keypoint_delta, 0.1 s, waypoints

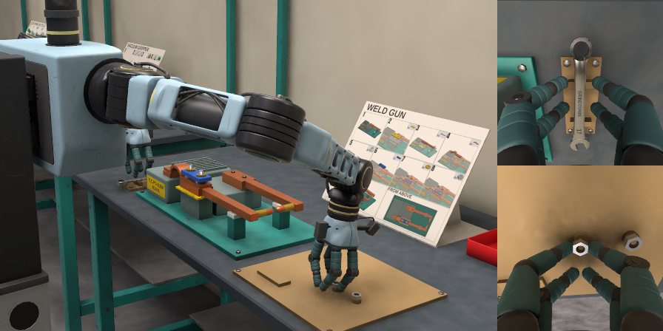R 161 593 1250, -16 98 -8, 45 0 -89, 16, tips 19 -15 131, 19 17 131, -19 10 131, -19 -9 131. L -319 570 1946, 0 100 0, -54 0 84, 27, tips 19 22 131, 19 -22 131, -19 -22 131, -19 22 131. Base. Camera 611, 0 27 96, 100 -1 0

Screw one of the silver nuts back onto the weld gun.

R500500500503500497498500505t500500500i500498499m500495499r500504500 L499500500500500505504500497t500500500i500499500m500499500r500501501 B500500500
